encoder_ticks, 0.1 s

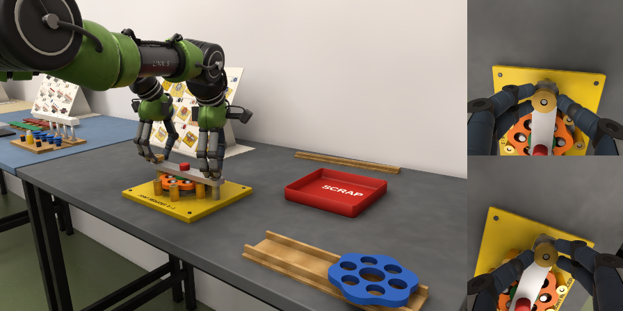R joints -12 13 74 10 -52 162, 578 -104 936, -7 -3 -100, -90 -44 8, 23, tips 0 -21 146, 12 19 147, -12 20 147. L joints -16 13 73 -11 -51 -161, 578 93 934, -7 0 -100, 100 -2 -7, 24, tips 0 21 146, 12 -20 146, -12 -19 147. Torso joints 843. Base. Camera 16 -674 1202, 71 65 -29, 67 -75 -4
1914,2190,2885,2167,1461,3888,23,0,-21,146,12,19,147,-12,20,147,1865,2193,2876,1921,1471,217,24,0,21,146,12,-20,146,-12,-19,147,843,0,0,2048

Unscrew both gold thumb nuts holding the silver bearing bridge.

1919,2191,2882,2197,1453,3836,7,0,-11,142,12,11,144,-12,13,144,1860,2196,2873,1893,1455,268,23,0,22,146,12,-16,147,-12,-19,147,843,0,0,2048
